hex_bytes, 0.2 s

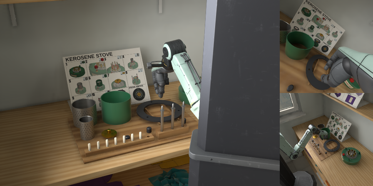R 76 554 1249, 0 100 1, -25 -1 97, 7, tips 19 37 148, 21 75 150, 8 52 89, -14 48 79. Base. Camera 721, -1 41 91, 100 2 0

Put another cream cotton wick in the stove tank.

99D67D89980A800736EFE800800800800800800800800800800800800800800800
